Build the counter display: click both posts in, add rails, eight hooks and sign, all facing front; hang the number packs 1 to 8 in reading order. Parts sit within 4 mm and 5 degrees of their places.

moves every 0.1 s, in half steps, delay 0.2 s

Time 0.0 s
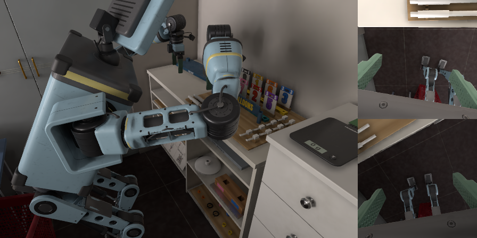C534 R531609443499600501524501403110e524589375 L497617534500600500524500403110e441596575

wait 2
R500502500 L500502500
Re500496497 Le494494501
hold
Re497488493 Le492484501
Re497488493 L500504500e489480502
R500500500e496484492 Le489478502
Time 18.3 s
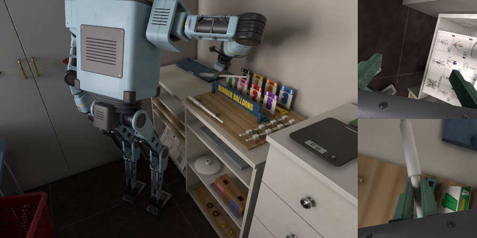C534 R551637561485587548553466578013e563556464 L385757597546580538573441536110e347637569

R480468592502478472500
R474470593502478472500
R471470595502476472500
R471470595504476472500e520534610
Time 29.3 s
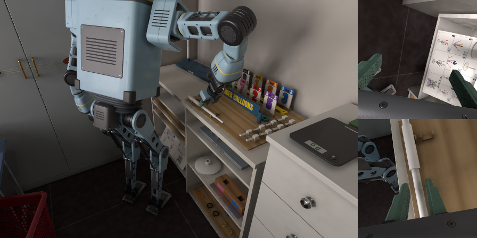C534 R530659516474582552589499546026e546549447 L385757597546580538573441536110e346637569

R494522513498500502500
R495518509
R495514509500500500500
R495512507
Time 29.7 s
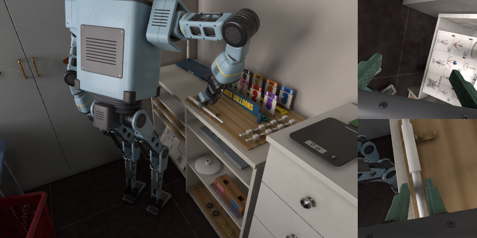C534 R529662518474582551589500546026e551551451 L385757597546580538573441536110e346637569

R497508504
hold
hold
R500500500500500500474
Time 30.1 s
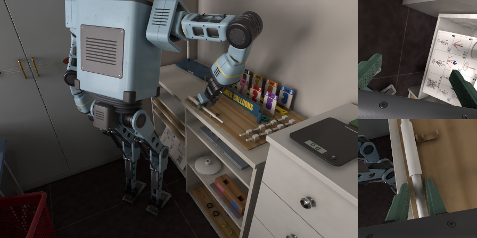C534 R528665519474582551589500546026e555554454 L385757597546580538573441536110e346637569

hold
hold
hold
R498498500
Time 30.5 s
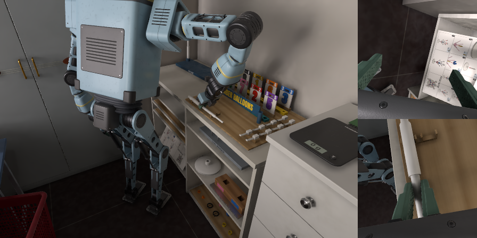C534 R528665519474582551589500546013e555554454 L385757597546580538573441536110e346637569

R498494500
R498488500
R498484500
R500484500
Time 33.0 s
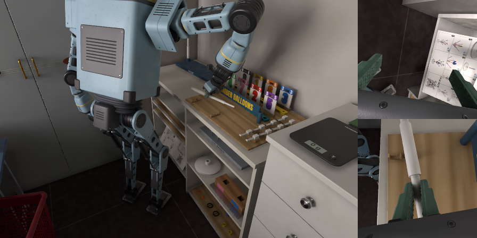C534 R538652528478584549578485561013e556542459 L385757597546580538573441536110e346637569

R544470553504476474500
R542468555504476474500
R538464556504476474500
R536460558502476474500
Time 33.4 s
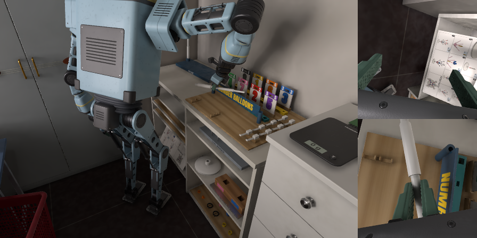C534 R548646540485586548561470573013e557543460 L385757597546580538573441536110e347637569

R531458559502476474500
R527452563502476474500
R523450564502476474500
R521448564502476472500
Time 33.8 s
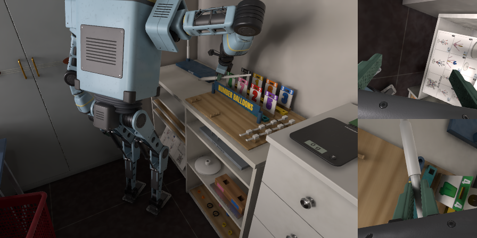C534 R555637553494588547539459582013e560546462 L385757597546580538573441536110e347637569

R519448564504476472500
R515450563504476474500
R515452563502478474500
R515456561502478472500
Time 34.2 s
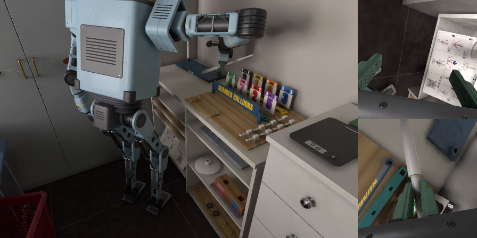C534 R559626567503587548514452586013e564552467 L385757597546580538573441536110e347637569

R515458561504478472500
R513464559504476474500
R512468556504476474500
R508474552504476472500
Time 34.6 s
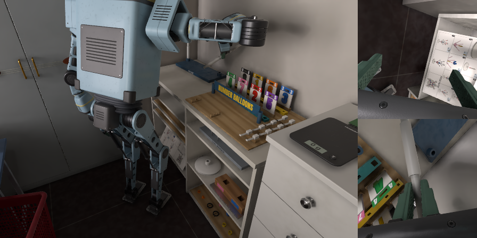C534 R562616580512585551488450586013e569561475 L385757597546580538573441536110e347637569

R507476550504476472500
R507482550504476474500
R507488548506476475500
R507492546506476473500
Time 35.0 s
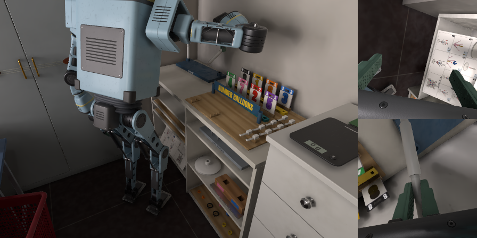C534 R564610593519580557459454579013e573571487 L385757597546580538573441536110e347637569

R506496543504476472500
R504500543504476474500
R504502541504476474500
R504504539504476474500
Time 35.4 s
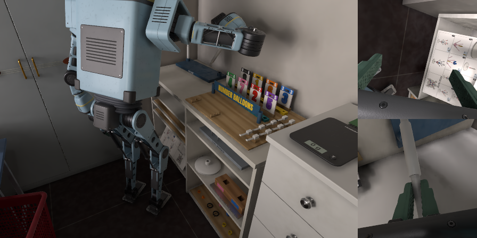C534 R566609603524573564437462567013e573576494 L385757597546580538573441536110e347637569

R504508537504476474500
R504512537504476472500
R504514537504476472500
R503516535502478474500
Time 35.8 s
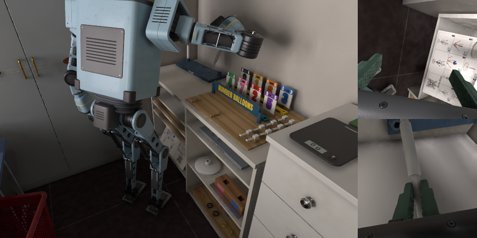C534 R567611611526567570419475553013e573580499 L385757597546580538573441536110e347637569

R503518533502478474500
R501522531504478476500
R502526527503482480500
R501530518502488486500
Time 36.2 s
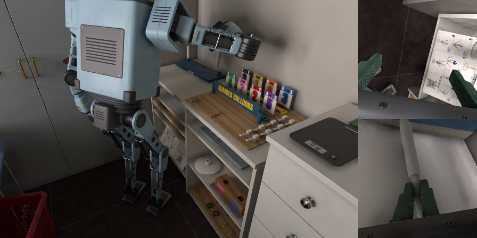C534 R568615619526560576408492538013e573584503 L385757597546580538573441536110e347637569

R500534512502492490500
R499532506
R498526502500498500500
R500516500
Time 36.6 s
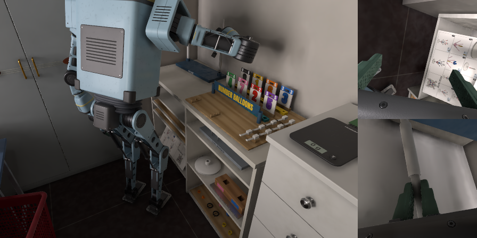C534 R568621622525557578405499531013e572586504 L385757597546580538573441536110e347637569

hold
hold
hold
R500504498500500498500
R499510496
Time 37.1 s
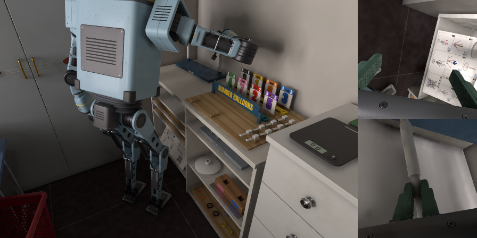C534 R568624622525558578405498531013e572588505 L385757597546580538573441536110e347637569

R498516498502500498500
R500518500
R500518500
R500516500
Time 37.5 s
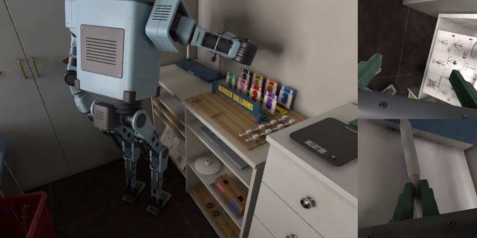C534 R568627622525556579405499531013e571589504 L385757597546580538573441536110e347637569

R500516500
R500518500
R500518500
R500514500
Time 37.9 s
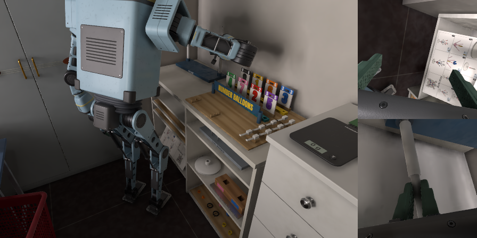C534 R568630622525556579405499531013e571591504 L385757597546580538573441536110e347637569

R498510498
R498504498
R498500500
R498494500
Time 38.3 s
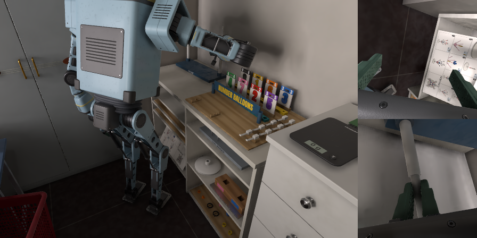C534 R568631622526556579405499531013e570591504 L385757597546580538573441536110e347637569

hold
hold
hold
hold
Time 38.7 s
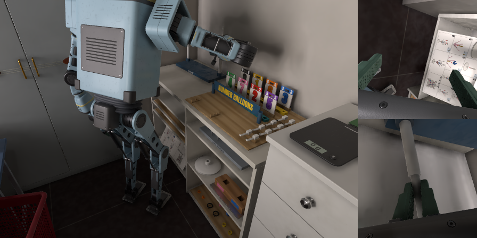C534 R568631622526556579405499531013e571591504 L385757597546580538573441536110e347637569

R500496498 E502500
E517500
E540500
E557500
E555500
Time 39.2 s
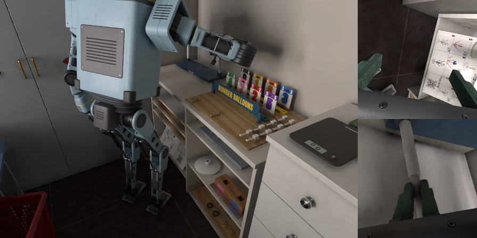C534 R568631622525556579405500531013e571591504 L385757597546580538573441536110e346637569

hold
hold
hold
hold
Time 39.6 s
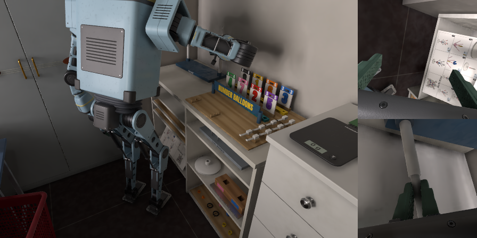C534 R568631622525556579405500531013e571591504 L385757597546580538573441536110e346637569

hold
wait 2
R501498498500500500521
hold
hold
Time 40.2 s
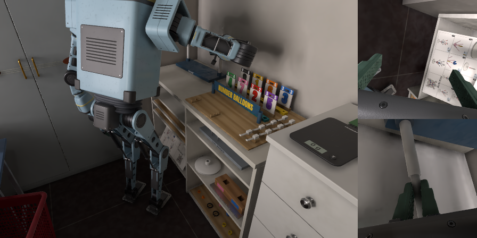C534 R568631622525556579405500531013e571591504 L385757597546580538573441536110e347637569

R496502498497500501500
hold
Re496512498
R500502500e491524496
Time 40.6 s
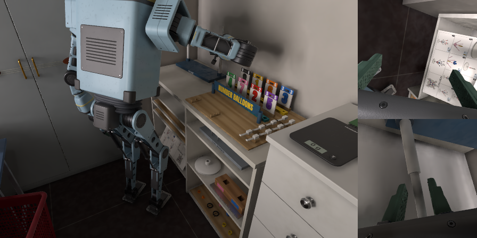C534 R568630622525557578405500531034e571591504 L385757597546580538573441536110e347637569

Re487530494
Re485532494
Re485532495
Re484534497
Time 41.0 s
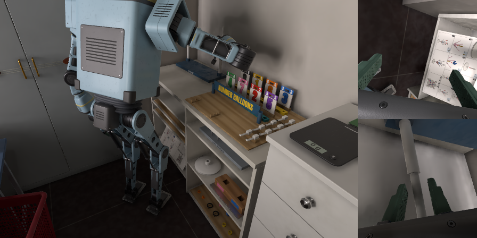C534 R568630622525557578405500531034e569595504 L385757597546580538573441536110e346637569

R499498497e485528494
R497492488500502500500e492510488
R494482478
R492478468
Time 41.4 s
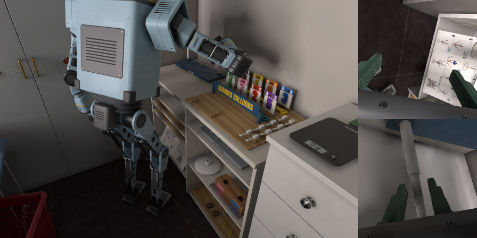C534 R567629621525557578405500531034e566602502 L385757597546580538573441536110e346637569

R492478462501502503500
R501482457500506509500
R512488453498510514500
R519492445497514518500
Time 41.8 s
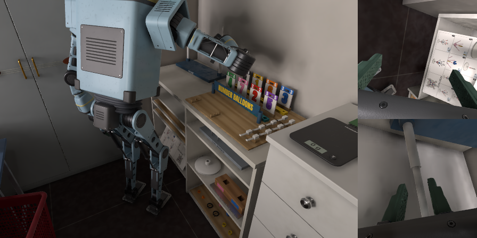C534 R566625614526557578405498533034e567598497 L385757597546580538573441535110e347637569

R522494438497518523500
R526494430497522527500
R529494428497522527500
R527496427497522527500
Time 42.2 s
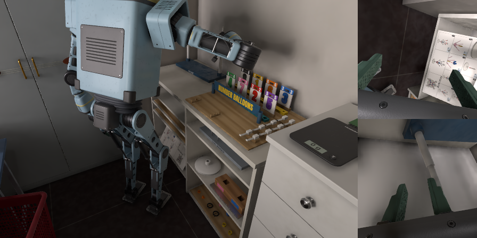C534 R571623599526563573413482546034e569582483 L385757597546580538573441536110e347637569

R528496425496522529500
R526496424496522529500
R528498421497522527500
R528500416497522527500
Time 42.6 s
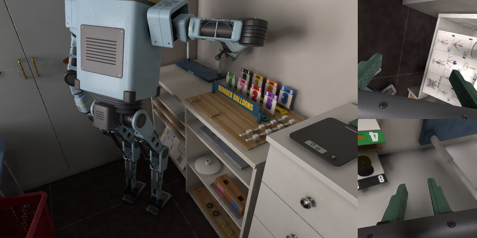C534 R577622583523570567428466560034e568554475 L385757597546580538573441535110e347637569

R528500414496524529500
R528504410496524529500
R527506407496522529500
R528508405495522526500
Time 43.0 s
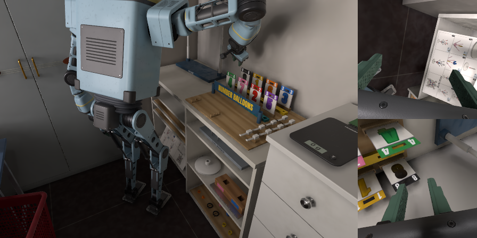C534 R582622566520575563446455571034e563536472 L385757597546580538573441536110e347637569

R527508403495524526500
R526508404496524529500
R523510407496524529500
R522512409497522527500
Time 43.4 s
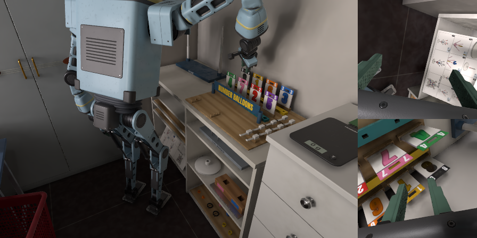C534 R589624543514581557473447581034e556514482 L385757597546580538573441536110e347637569

R522514414497522527500e510494548
R520514417497524527500e517506542
R519514421497524527500
R517516425497524527500
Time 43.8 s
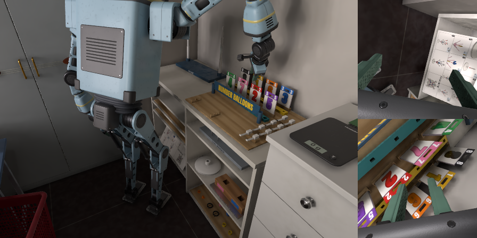C534 R594627524507584554499446584034e557512492 L385757596546580538573441536110e346637569

R516520428496524529500
R514518432497524527500
R514520436495524526500
R514522443495524526500
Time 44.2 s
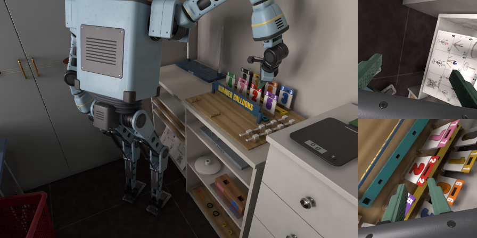C534 R598630510499585552522449583034e561516495 L385757597546580538573441536110e346637569

R511524448497524527500
R510524452497524527500
R510526456495524526500
R510526463495524526500
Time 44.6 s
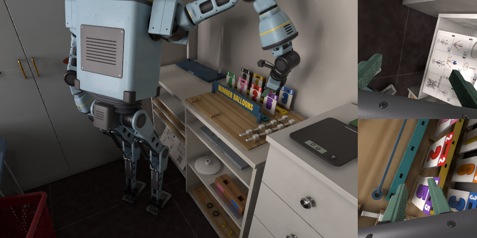C534 R600635497491585551547458578034e566525494 L385757597546580538573441536110e346637569

R507528468498524525500
R507528473498524525500
R507530475495524526500
R506532476495524526500
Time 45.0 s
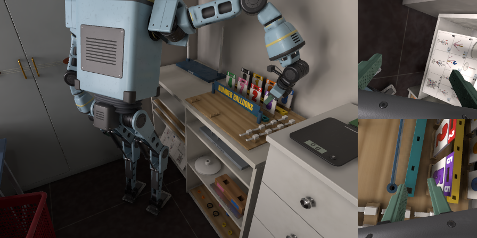C534 R603642489482583552570473566034e571539490 L385757597546580538573441536110e346637569

R505534478498522525500
R505536478496522524500
R504538480495520522500
R504542486497516516500
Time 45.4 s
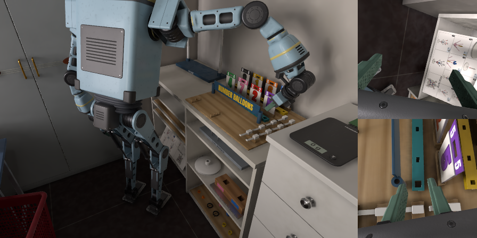C534 R604648485475581554582488555034e572548485 L385757597546580538573441536110e346637569

R502544490500512511500
R503538493
R502528496499502502500
R502514501
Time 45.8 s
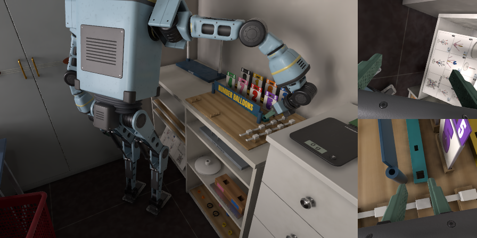C534 R605657482472578556589499546034e569561477 L385757597546580538573441536110e346637569

hold
hold
R499506508501502498500
R497512516501504498500
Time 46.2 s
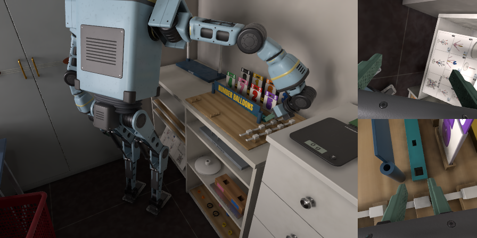C534 R605660482472578555589500546034e568566473 L385757597546580538573441536110e346637569

R495514522499504497500
R497514523500504496500
R497514516501502498500
R498512510
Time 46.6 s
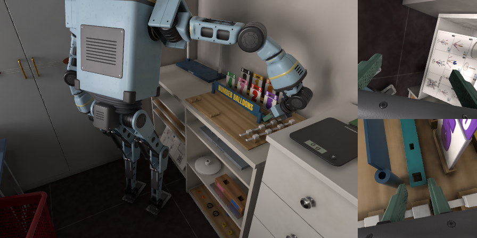C534 R604662485474579556590498543034e568564474 L385757597546580538573441536110e346637569

R498510506
R498508506
R497506503
hold
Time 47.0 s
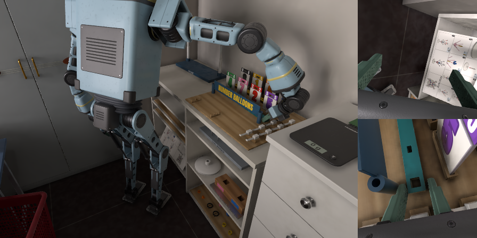C534 R604665488475579557590498543034e568566474 L385757597546580538573441536110e346637569

hold
hold
R500500500500500500466
hold
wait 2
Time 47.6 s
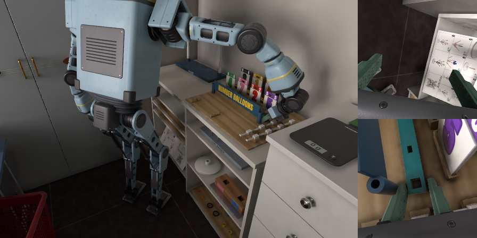C534 R603665488475579557590498543034e568566474 L385757597546580538573441536110e346637569

hold
R500498500
hold
hold
hold
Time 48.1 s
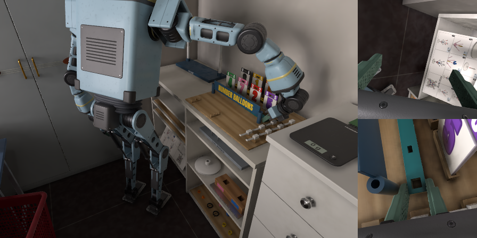C534 R604665488475579557590498543028e568565474 L385757597546580538573441536110e346637569

R504500502500498500500
R510500502500494500500
R512500503502494501500
R511502500502496501500
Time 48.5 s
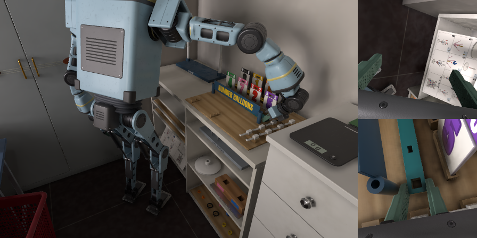C534 R604665488475579556590498543028e568566474 L385757597546580538573441536110e346637569

hold
hold
R500502500500500500500
hold
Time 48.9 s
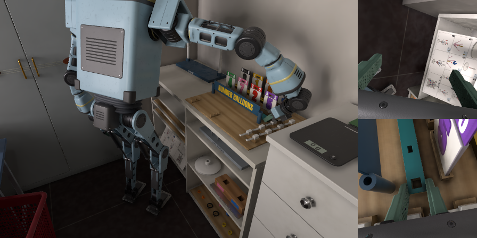C534 R606665488473578556589498546028e566570471 L385757597546580538573441536110e346637569

hold
R500502500500500500515
R500502500500500500506
R499500502
hold
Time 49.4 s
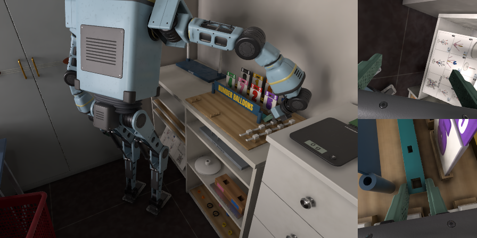C534 R606665488473579556588498547033e566570471 L385757597546580538573441536110e346637569

hold
hold
hold
hold
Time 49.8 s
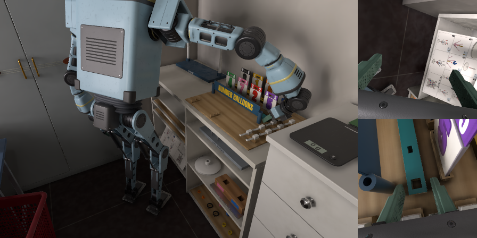C534 R606665488473578556588498547042e566569471 L385757597546580538573441536110e346637569

R501500498
R503492493
R507484490
R509476484
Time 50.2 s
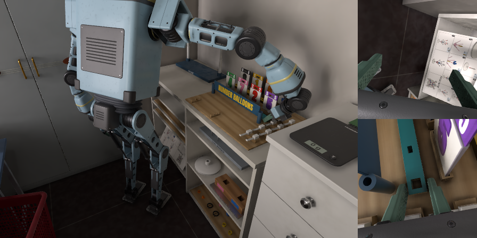C534 R606665488473578556588498547034e566569471 L385757597546580538573441536110e346637569

R507474483
R506480492
R499490502
R493496512
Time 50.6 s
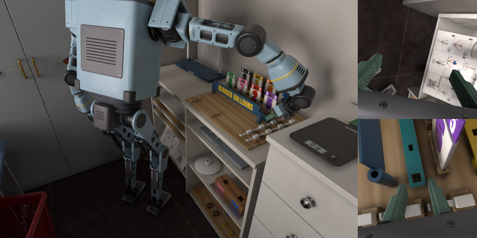C534 R607661485473579556588498547034e567567473 L385757597546580538573441536110e346637569

R491498516e511484520
R494500513
hold
R500500500
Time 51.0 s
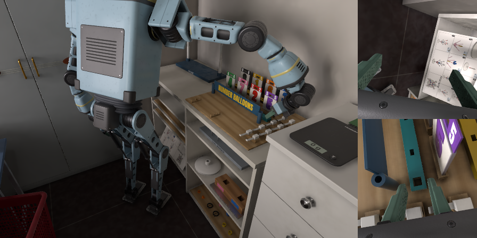C534 R606659487472578556588498547034e569563476 L385757597546580538573441536110e346637569

hold
R499502502
R497510507
R493518512499500502500
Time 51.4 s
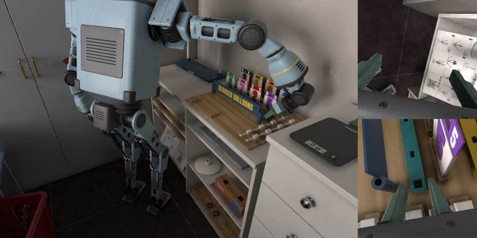C534 R606659487473578556588498547034e569563476 L385757597546580538573441536110e346637569

R492520514
R493518512
R493516510
R495512507
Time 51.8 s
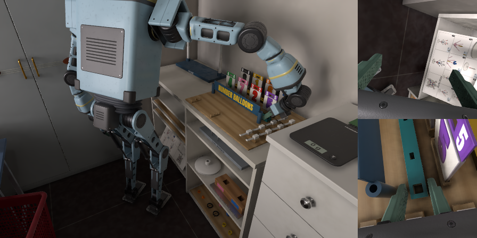C534 R605663490472578555588499547034e569565475 L385757597546580538573441536110e346637569

R498508504
hold
R500500500
hold
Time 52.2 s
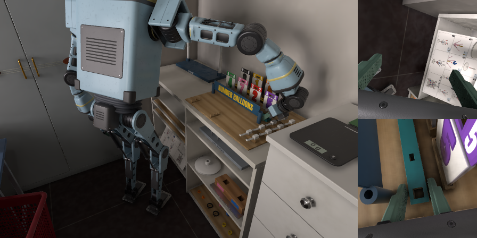C534 R604665491472578555588499547034e568567474 L385757597546580538573441536110e346637569

hold
R500500500500500500466
hold
hold
